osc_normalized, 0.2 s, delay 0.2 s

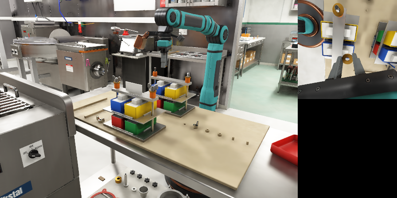R 526 -193 256, 0 1 -100, 100 5 1, 27. Base. Camera 1561 106 465, -88 -32 -34, -35 94 1

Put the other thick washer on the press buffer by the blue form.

[-0.123, -0.186, -0.080, 0.000, 0.000, 0.000, 0.69, 0.000, 0.000, 0.000]
